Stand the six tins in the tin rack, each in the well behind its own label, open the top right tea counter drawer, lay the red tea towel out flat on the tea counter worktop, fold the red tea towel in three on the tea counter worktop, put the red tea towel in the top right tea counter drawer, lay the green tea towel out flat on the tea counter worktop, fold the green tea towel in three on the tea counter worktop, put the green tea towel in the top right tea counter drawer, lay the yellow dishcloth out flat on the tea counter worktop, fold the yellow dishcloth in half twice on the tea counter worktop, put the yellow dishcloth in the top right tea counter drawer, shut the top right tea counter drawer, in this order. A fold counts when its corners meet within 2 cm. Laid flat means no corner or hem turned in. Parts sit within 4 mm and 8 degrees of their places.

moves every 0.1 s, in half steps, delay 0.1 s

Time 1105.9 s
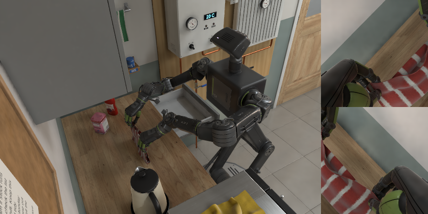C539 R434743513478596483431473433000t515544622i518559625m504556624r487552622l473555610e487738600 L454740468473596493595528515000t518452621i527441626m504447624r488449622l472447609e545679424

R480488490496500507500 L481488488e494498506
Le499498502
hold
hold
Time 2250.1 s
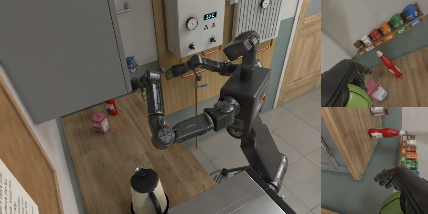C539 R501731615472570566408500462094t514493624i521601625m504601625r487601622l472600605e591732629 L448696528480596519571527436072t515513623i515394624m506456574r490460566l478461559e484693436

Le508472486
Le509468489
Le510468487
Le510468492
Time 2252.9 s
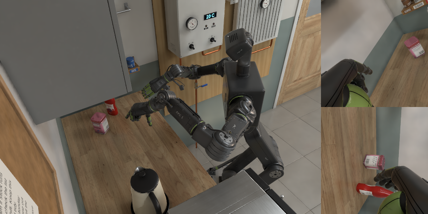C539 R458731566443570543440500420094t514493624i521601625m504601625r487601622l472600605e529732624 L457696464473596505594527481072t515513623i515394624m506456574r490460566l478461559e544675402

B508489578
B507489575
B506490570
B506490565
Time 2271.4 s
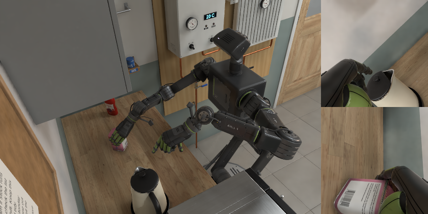C539 R416758502442579519468500405069t515508625i521591626m505592626r488592622l472603603e487737578 L488696422473596493594527522072t515513623i515394624m506456574r490460566l478461559e593675402

R501504503
R501506503
R501496503500500500500
hold
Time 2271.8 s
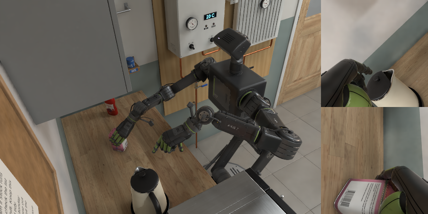C539 R416758502442579519468500405069t515508625i521591626m504592626r488592622l472603603e487737578 L488696422473596493594527522072t515513623i515394624m506456574r490460566l478461559e593674402

hold
hold
Rt501529496m499497500l500501499
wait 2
R502498504
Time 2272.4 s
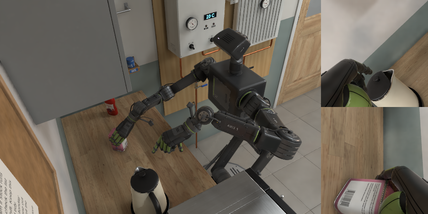C539 R416758502442579519468500405069t516508625i521591626m504592626r488592622l472603603e487737578 L488696422473596493594527522072t515513623i515394624m506456574r490460566l478461559e593675402

R501500503t500516499i500491500m500498500r500499500l500501500
Rt500501500i500499500m500499500r500499500
Rt500498500i500502500m500502500r500502500l500501499
Rt500496500i500504500m500504500r500504500l500502498
Rt500488500i500506501m500509500r500509500l500501499
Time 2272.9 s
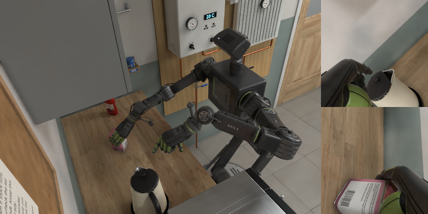C539 R416758502442579519468500405074t516505625i521594626m504595626r488594622l472604602e487737578 L488696422473596493594527522072t515513623i515394624m506456574r490460566l478461559e593675402

Rt500488499i500506500r500506500l500501500
Ri500506499m500503500
Rt499497499i500506498l500497502
Rt500493498i500508497m500505499r500507500l500499501
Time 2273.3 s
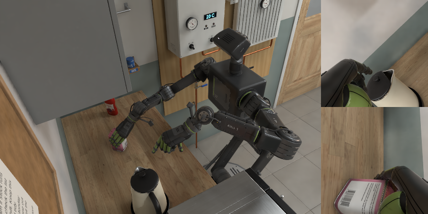C539 R416758502442579519468500405093t515494624i521603625m504601626r488600622l472604602e487737578 L488696422473596493594527522072t515513623i515394624m506456574r490460566l478461559e593675402

Ri500505499m500505500
Rt500496499i500501500
hold
hold
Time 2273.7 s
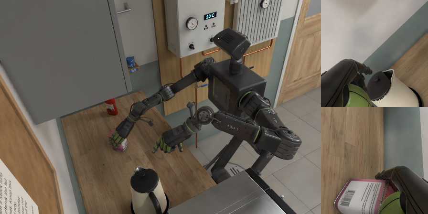C539 R416758502442579519468500405096t515488623i521606624m504606626r487607622l472604603e487737578 L488696422473596493594527522072t515513623i515394624m506456574r490460566l478461559e593675402

Rl500501499
R502498504
hold
Rl500503498
hold
Rl499504498
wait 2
Rl500499500
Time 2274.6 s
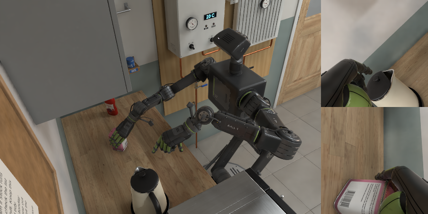C539 R416758502442579519468500405096t515488623i521606624m504606626r487607622l472606601e487737579 L488696422473596493594527522072t515513623i515394624m506456574r490460566l478461559e593675402

hold
hold
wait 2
Rl499503498
Rl499504498
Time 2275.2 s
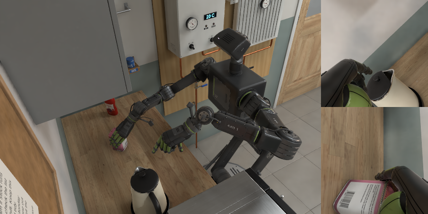C539 R416758502442579519468500405096t515488623i521606624m504606626r487607622l472602604e487737578 L488696422473596493594527522072t515513623i515394624m506456574r490460566l478461559e593675402

hold
hold
Rl500501500
hold
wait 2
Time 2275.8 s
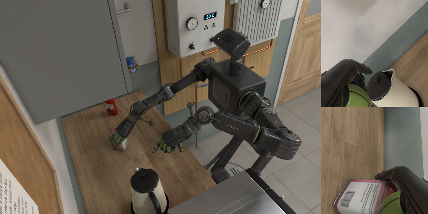C539 R416758502442579519468500405096t515488623i521606624m504606626r487607622l472604602e487737579 L488696422473596493594527522072t515513623i515394624m506456574r490460566l478461559e593675402

hold
hold
Rl500499500
hold
Rl501499501
Rl500501500
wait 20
R503496502
R507490500
